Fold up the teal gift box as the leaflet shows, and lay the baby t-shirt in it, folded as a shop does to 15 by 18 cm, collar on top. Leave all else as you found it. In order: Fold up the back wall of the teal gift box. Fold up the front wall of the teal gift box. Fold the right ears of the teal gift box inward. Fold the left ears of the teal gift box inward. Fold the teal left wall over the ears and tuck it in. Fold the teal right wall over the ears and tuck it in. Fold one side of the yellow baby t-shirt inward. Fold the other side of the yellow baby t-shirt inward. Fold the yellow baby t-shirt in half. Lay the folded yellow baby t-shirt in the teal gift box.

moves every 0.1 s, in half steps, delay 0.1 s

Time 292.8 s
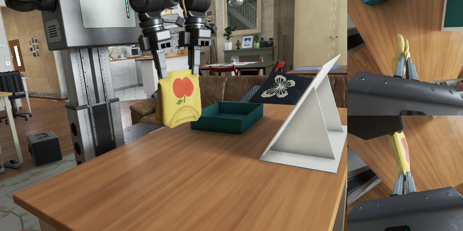C513 R487520450511599506549500413007e443429403 L510521463491599495549500413007e555436509

R500514502500498500500
hold
L500514502
hold
hold
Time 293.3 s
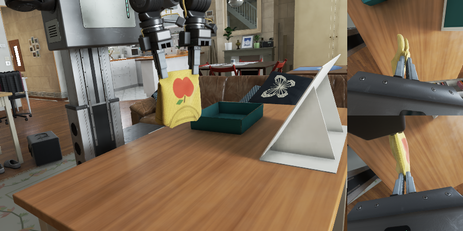C513 R487520450511599506550500413007e443429403 L510521463491599495549500413007e555436509

hold
hold
hold
hold
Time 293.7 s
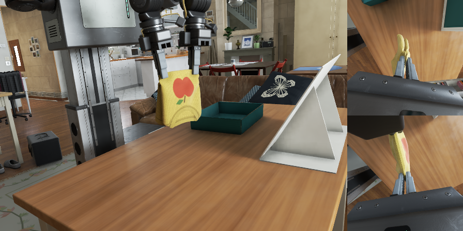C513 R487520450511599506550500413007e443429403 L510521463491599495549500413007e555436509

B500500502
B501500510
B501500520
R502514502 B502500531
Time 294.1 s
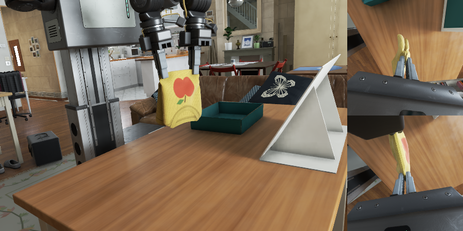C513 R488520451511599507552500414007e447429404 L511521464491600495550501414007e556436512

B502500541
R502514504 L502514504 B503500551
R502514504 B503500559
L500512504 B504500566
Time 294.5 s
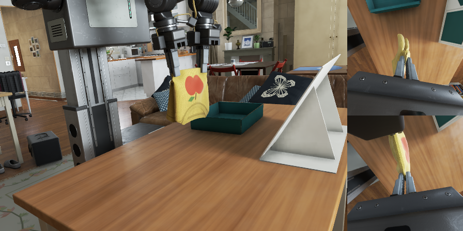C513 R499520460510599508562500422007e466429409 L520521476492599494561501421007e559436532

L500512502500498500500 B504500572
B504501576
L500514502 B504501580
B505501581
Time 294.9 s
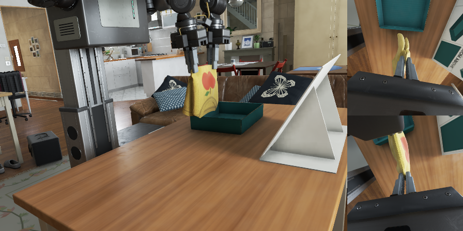C513 R514520478508599510578500437007e493429421 L531521498493599493577501436007e557436561

B505501582
R500512502 B504501579
B504501578
R498512500 B504501574
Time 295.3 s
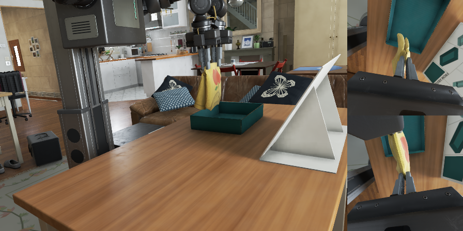C513 R526520501505599512590500457006e519429440 L538521524495599491590501457006e547436592

B504501566
B504501559
B503501552
R500514496 B502501543
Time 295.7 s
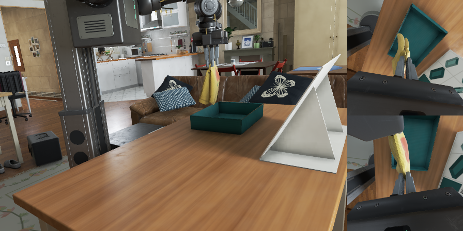C513 R531520521503599512597500475006e535429458 L538521546497599490597501475006e536436613

B501501533
B501501523
L500514496 B500501512
R500514496
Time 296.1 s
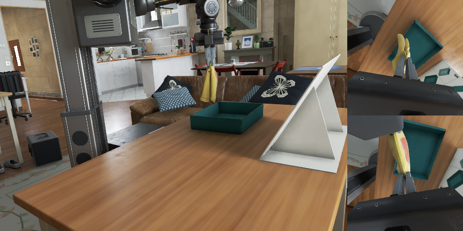C513 R532520530502599513599500484006e541429466 L537521556498599490599500483006e530436620

L502514496
hold
hold
hold
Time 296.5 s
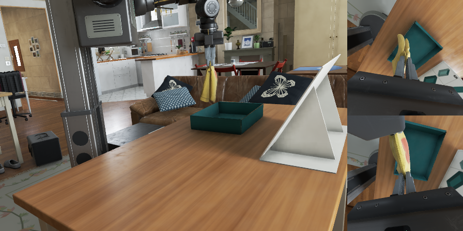C513 R532520530502599513599500484006e541429466 L537521556498599490599501483006e530436620

R500502500 L500502500 B500500500
R500502500 L500502500
hold
hold
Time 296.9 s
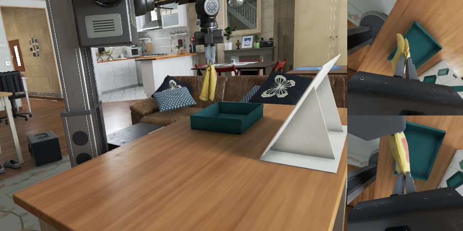C513 R532519530502599513599500484006e540428466 L537519556498599490599501483006e530435620

R500514500
hold
hold
hold
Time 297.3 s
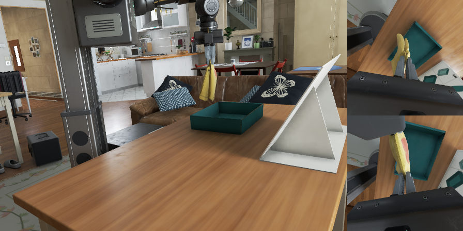C513 R532519530502599513599500484006e540428466 L537519556498599490599501483006e530435620

hold
hold
hold
hold
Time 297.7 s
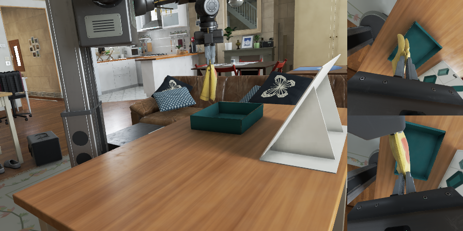C513 R532519530502599513599500484006e540428466 L537519556498599490599501483006e530435620

hold
hold
hold
hold
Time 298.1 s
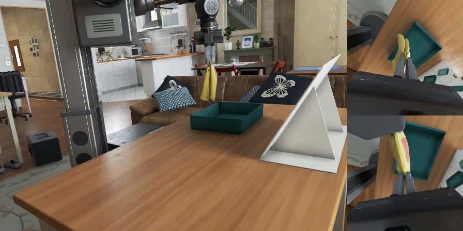C513 R532519530502599513599500484006e540428466 L537519556498599490599501483006e530435620

hold
hold
hold
hold
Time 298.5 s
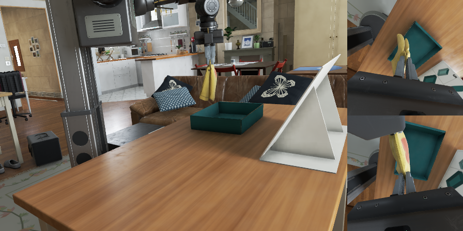C513 R532519530502599513599500484006e540428466 L537519556498599490599501483006e530435620

hold
R520516500500486500500 L502512502500486500500e498488500
R542518502498472500500 L505510506498472500500e495478507
R555516503498462500500 L509510507498462500500e493478513
R551514507498462500500 L513510509498462500500e495494513
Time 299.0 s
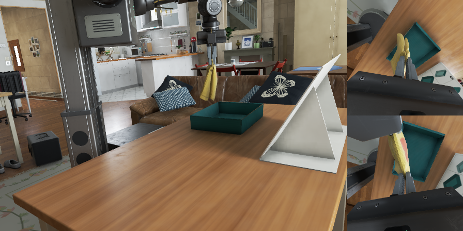C513 R537519530500599512600500496006e540428466 L538519556499599489600500495006e529432621

R547514510498462498500 L515512507498462500500e497502512
R547514512498462498500 L514512505498462498500
R547514512498462498500 L514514503498462498500
R545514512498464498500 L514514503498464498500
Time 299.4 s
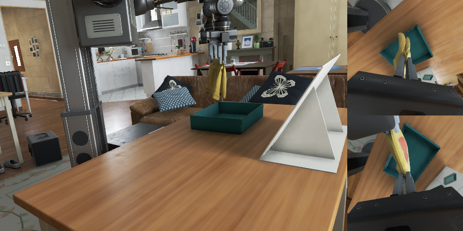C513 R547519532498599510598500521006e540428469 L540519558502599488598500520006e529432623

R545514512498462498500 L514516501498462500500
R545516514498462498500 L514516501498462500500
R548514516498462498500 L516518501498462498500
R548514518498462498500 L516518501498462498500
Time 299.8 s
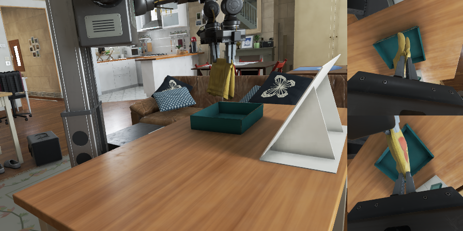C513 R556520534496600508589500545006e539427476 L543519558506599488590500544006e529434623

R546518518498462498500 L516520501498464498500
R544520518498464496500 L516520499498464498500
R542524520498464496500 L514524497498462498500
R538526521500462496500 L512528495500462498500
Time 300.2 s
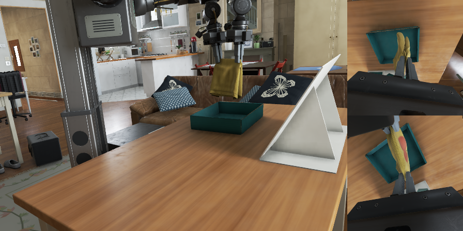C513 R565521538495600506576500566006e538427486 L547520558510599488576500565006e529436622

R534532521502462496500 L510532495502462496500
R530536519505464493500 L510536495505466493500e509504469
R521540514507478491500 L508542497507476493500e509506469
R513542507507490491500 L508542499509490493500e509514469
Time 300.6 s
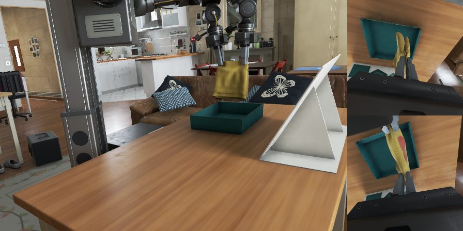C513 R571524542497600506557497582006e537431491 L549524557515599493558497581006e531438617

R508542501509498493500 L506544501509498493500e508518477
R506544501509500493500 L504544504509500493500e506512479
R504546502509500493500 L502546504507500493500e506502473
R502548502509500493500 L500544502507500493500e505494469
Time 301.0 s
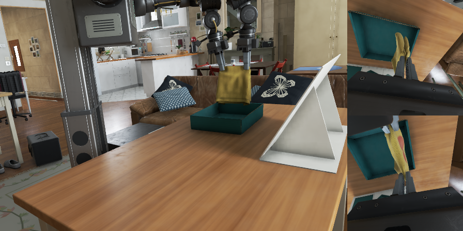C513 R573530543501599512555489583006e539435488 L550530557520598499556490582006e532441613

R502544502510500495500 L500544502510500495500e507498465
R498546502508500495500 L498544500510500495500
R500532500506500495500 L498534500
R500524500
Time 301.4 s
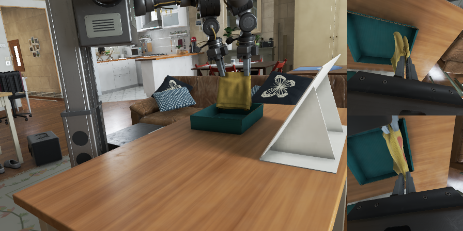C513 R573536543505598517555483582006e540439484 L550536557523597504556483581006e533442607

hold
hold
hold
hold
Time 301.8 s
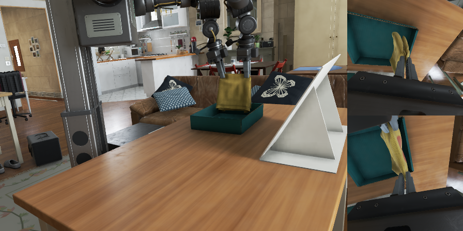C513 R573537543505598518555482582006e540439484 L550537558523597504556483581006e533442607

hold
hold
hold
hold
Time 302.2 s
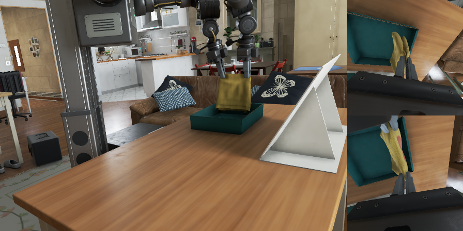C513 R573537543505598518555482582006e540439484 L550537557523597504556483581006e533442607

R503516510502500498500 L505516514504500498500
R506522520506500495500 L510522525508500495500
R510528525509500493500 L515528533509500493500
R514532525509500493500 L515532531509500493500
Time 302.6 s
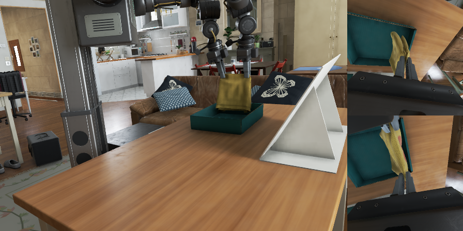C513 R574538545507598520555479581006e540441485 L551538560525597507556479581006e533443608

R516538521510500495500 L514534523508500495500
R512540519510500495500 L511538515508500495500
R507542509509500493500 L507540507509500493500
R500540502509500493500 L500540498509500493500
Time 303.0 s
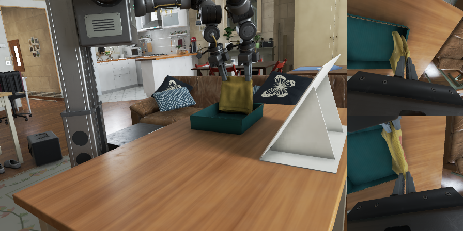C513 R576542550510596526554472580006e541446485 L554542565529595512555473579006e534446606

R493534487507500493500 L491534485508500495500
R484528475506500495500 L484528475506500495500
R479520464 L477520466506500495500e503504443
R474516456504500498500 L470516461
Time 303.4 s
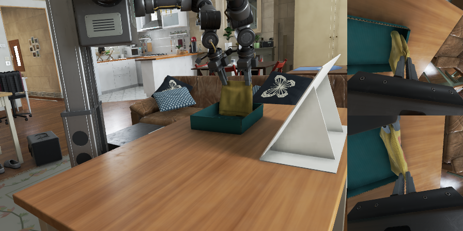C513 R574546547514594530553467578006e542447478 L552546562532593516554468578006e534449598

R471512452504500498500 L470512457
R467514451 L470514455502498500500
R467516453 L470518455
R467522453 L468524455
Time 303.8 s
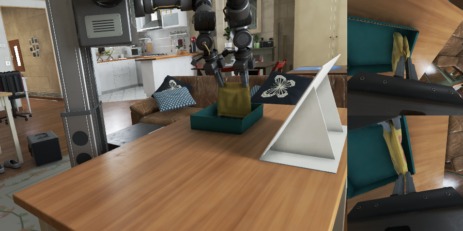C513 R569546538515594532552465578006e543446467 L546546553533593518553466578006e534450587

R467526453 L469526453e494492430
R467532453 L469530453e490494431
R470536455 L471534452e488508437
R472542456 L469540453e489524449
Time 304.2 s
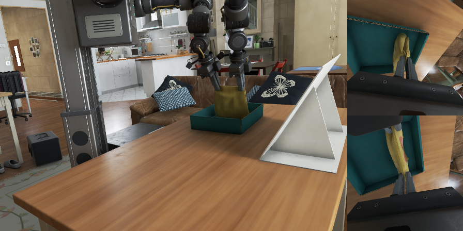C513 R562549529515594532552465578006e542447458 L541549544533593519553466578006e532450575

R474548462 L472546458
R477550466 L475548466
R484538477 L484538479
L493524491
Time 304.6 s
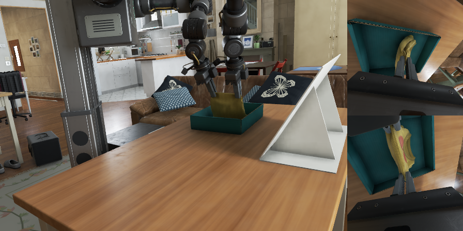C513 R558555521515594532552465578006e542451452 L535555537533593519553466578006e530456567

hold
hold
hold
hold
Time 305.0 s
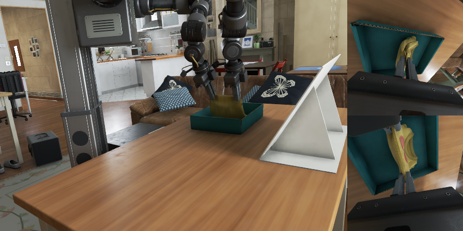C513 R557556521515594532552465578006e542451452 L535555536533593519553466578006e530456567

hold
R502514500
R502514500
hold
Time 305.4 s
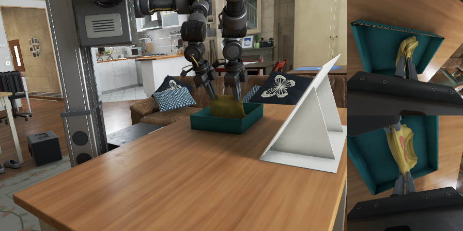C513 R557556521515594532552465578006e542451452 L535555536533593519553466578006e530456567

hold
hold
R491528485 L491528487
R483544473 L482544476
R479556466498500500500 L475556466498500500500
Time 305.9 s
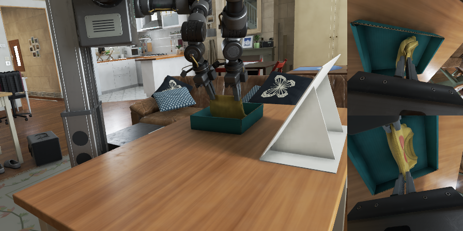C513 R556557520515594532553465578006e541453450 L534557535533593518553466578006e529459565

R481558468498500502500 L477556466496500502500
R483558471496500502500 L479558472e487548485
R486558475496500502500 L482558478496500502500e488556497
R486558479494500503500 L484560479496500502500e488556501
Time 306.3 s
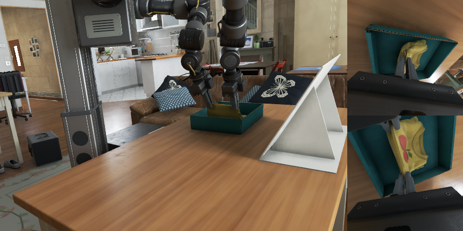C513 R552566514514594530553467578006e540459448 L530565529532593517553468578006e526468561

R486558481 L488558481494500503500e488552505
R489554485496500502500 L490554483494500503500e489550509
R491550487496500502500 L493548487496500502500e491542511
R495536492 L495534492
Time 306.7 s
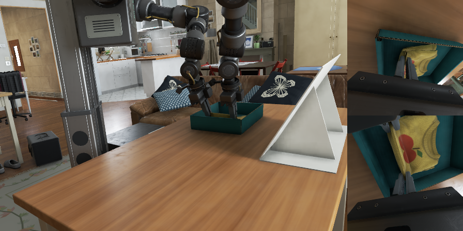C513 R550573510512595528554470579006e540463448 L528573525530594514554471579006e524475562

L498522498
R500514500
hold
hold
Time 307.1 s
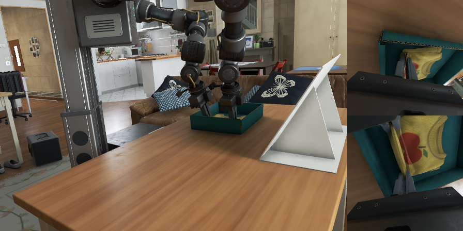C513 R550576509511596527554472579006e540465448 L527575524529595513554472579006e523479563

hold
R506520501502500498500 L504520502502500498500
R510524503506500495500 L506524503506500495500
R511526507509500493500 L507526507510500495500
R509522509513500491500 L507522511513500493500
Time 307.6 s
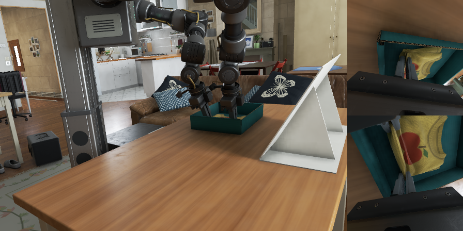C513 R551577510513595529553469579006e539467447 L528577525531594515554469578006e522480561

R509518513513500491500 L509520515513500491500
R509516513513500491500 L509516515513500491500
R509516513511500493500 L507514513509500493500
R507516511509500493500 L505514510508500495500e491512495
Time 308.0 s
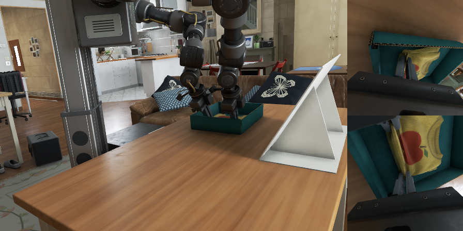C513 R552578512518591537551459576006e538470444 L530578527536590523552460576006e520481557

R505516506508500495500
R500516500506500495500
hold
hold
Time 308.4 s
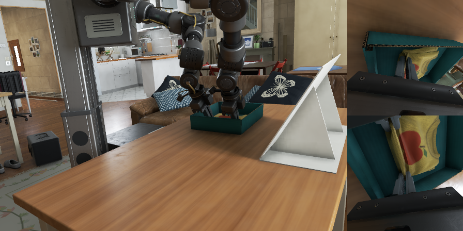C513 R553578513521589541550454574006e537472441 L530578528538589525551458575006e519482557

hold
hold
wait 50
R500514500500500500507 L500514500500500500507
L500514502498500502500
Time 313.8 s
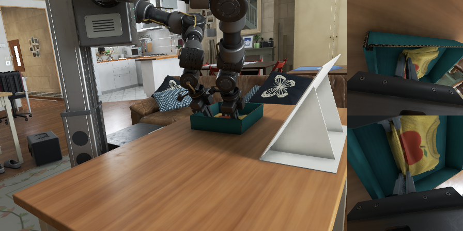C513 R553578513521589541550454574006e537472441 L530578528538589525551458575006e519482557

R502514500496500502514 L500512502496500502514
R502512502494500505500 L500512502494500505500
R500510502490500505500 L498510500492500505500
R493508495487500509500 L494508497487500509500
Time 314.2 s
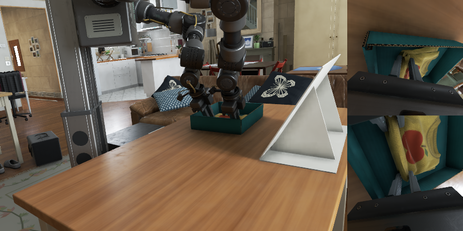C513 R553578513519590539550457575020e537470444 L530577528536591523552461576020e521482560

R491506487481500512500 L491506487481500512500
R488502483477500514500 L488502481477500516500
R488502481475500516500 L488500479475500516500
R486500481475500516500 L488498481475500516500
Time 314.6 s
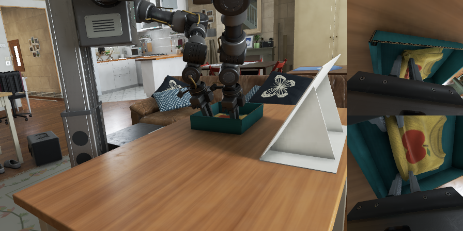C513 R551576511512595527553471579020e540465450 L528576526528595511555475580020e525480569

R488496481475500514500e507484529 L490494483477500514500
R491488487479500514500e507480528 L493488489479500514500
R495478492481500514505e507472531 L496478496481500512505
R500464498483500512500 L502464504483500512500
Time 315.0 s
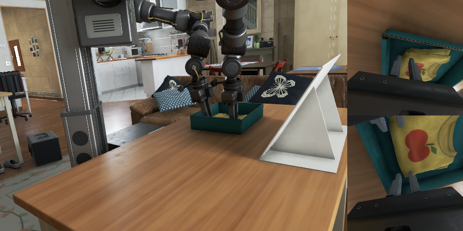C513 R549572507502599513556488582020e541460456 L527571523518598497557492582020e529477579

R502452504485500509515 L505452508485500509515
R505442510489500507500 L507442513491500507500
R509438513492500505510 L507438513494500505510e515446531
R511440515 L509442515e515440527
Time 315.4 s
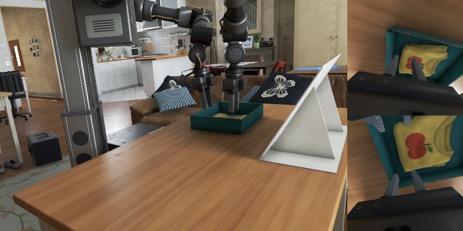C513 R550560508496600504556499583042e542450461 L528559525513599489557502582042e532469588

R511450515 L511452515
R507474509 L509476513
R505496506 L505498506
L500512500
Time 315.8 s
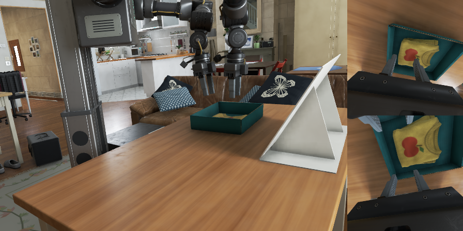C513 R552550511496600503556500583045e542443462 L530549527512599488557503582045e533462591

hold
hold
hold
hold
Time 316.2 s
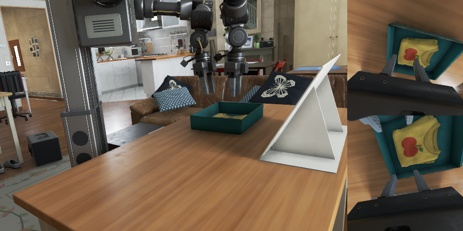C513 R552549511496600503556500583045e542443462 L530549527512599488557503582045e533462591

R498514500
R498516500
hold
hold
hold
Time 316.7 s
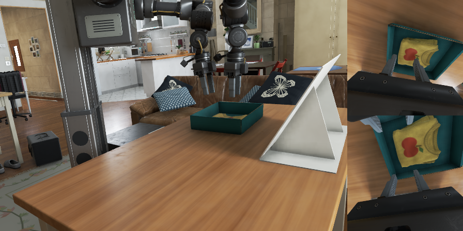C513 R552550511496600503556500583045e542443462 L530549527512599488557503582045e533462591

R508512503500506500500 L497514512500506500500
R519510506500514500500 L494514523500514500500
R525510510500526500500 L493514529502526500500
R525512510498536500500 L493514529504534500500
R525512508498540500500 L492516527504540500500
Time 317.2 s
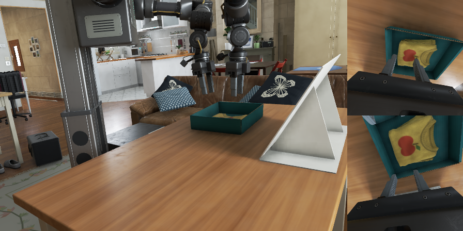C513 R555549512496600504565500576045e542444463 L529549531511599487566503575045e533461596

R525514508498542498500 L492516525504542502500
R525514508498542498500 L492516525504542502500
R525516508498542500500 L492516527504542500500
R525516508500540500500 L493518529504542500500
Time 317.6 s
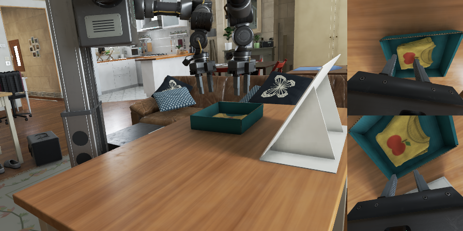C513 R560549513497600503584501554045e543447464 L527549536507599488584501554045e533460601

R525518506500540500500 L492518527504542500500e499488516
R525520506498542498500 L492520527504540500500
R523522508498542498500 L490522525504540500500
R521526508498542500500 L490526525504540502500
